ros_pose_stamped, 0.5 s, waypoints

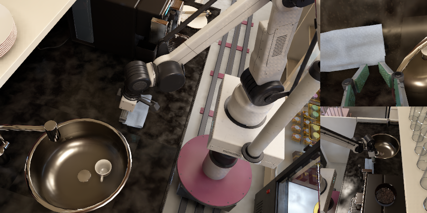R 508 256 935, 17 1 -99, -7 100 0, 23. Base. Camera 307 820 1842, 7 -59 -81, -96 -27 11
pose: {position: {x: 0.5080, y: 0.2555, z: 0.9349}, orientation: {x: -0.035, y: 0.996, z: 0.003, w: 0.085}}
gripper: {position: 0.0227}
base: {forward: 0.0000, left: 0.0000, turn_left: 0.000}

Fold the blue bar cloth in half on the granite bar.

pose: {position: {x: 0.4974, y: 0.2556, z: 0.9324}, orientation: {x: -0.034, y: 0.996, z: 0.003, w: 0.084}}
base: {forward: 0.0000, left: -0.0002, turn_left: 0.000}
